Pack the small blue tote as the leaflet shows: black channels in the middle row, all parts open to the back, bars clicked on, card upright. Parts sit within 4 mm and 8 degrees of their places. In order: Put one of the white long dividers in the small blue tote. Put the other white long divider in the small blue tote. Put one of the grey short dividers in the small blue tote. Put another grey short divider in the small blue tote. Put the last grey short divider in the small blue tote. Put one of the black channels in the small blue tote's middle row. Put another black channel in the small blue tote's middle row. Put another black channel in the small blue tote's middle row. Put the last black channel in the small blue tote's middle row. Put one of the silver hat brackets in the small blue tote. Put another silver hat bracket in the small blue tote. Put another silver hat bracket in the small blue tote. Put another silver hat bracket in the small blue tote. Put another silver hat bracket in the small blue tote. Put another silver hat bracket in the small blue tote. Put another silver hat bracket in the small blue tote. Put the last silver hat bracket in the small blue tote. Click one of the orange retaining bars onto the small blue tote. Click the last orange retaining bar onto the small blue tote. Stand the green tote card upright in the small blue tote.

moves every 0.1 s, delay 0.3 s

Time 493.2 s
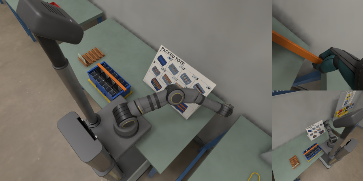C558 R642749363509600502587491549000t512539602i518543605m504541604e545676355

R501500493499503499500
R501500493499503499500
R501500493499503500500
R500501493499503500500
R500501493499503500500
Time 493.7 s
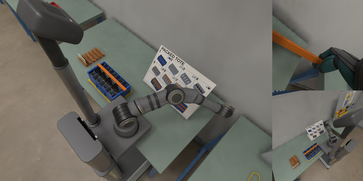C558 R643749360510599500589491546000t512539602i518543605m504541604e544676355

R500500493499503499500
R501500493
R501500493499502500500
R500500493499502500500
R500500494499503500500
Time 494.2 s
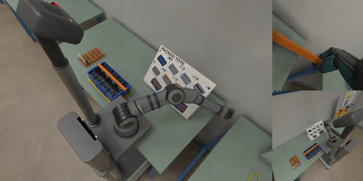C558 R643749357511599498590491542000t512539602i518543605m504541604e544675355

R500500494
R500501493500502500500
R500500492500502500500m500495497
R500500493499502500500t503512495i498491496m500497498
R500500494499502500500t502509496i498492496
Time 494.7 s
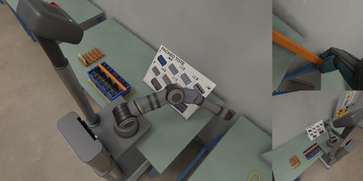C558 R643749354511599497592491538000t512540602i518543605m504541604e544675355

R500500493499502499500
R500500493500502499500
R499500493500502500500t502505498i500495498m500499500
R499501494500502500500
R499501493499502500500
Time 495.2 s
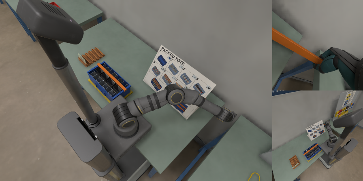C558 R643749351511599496593491536000t512539603i517544605m504541604e544675355

R500500492499502500500e500502502
R500500492500502500500m500499499
R500500493500502500500
R500500493500502500500
R500500493499502500500
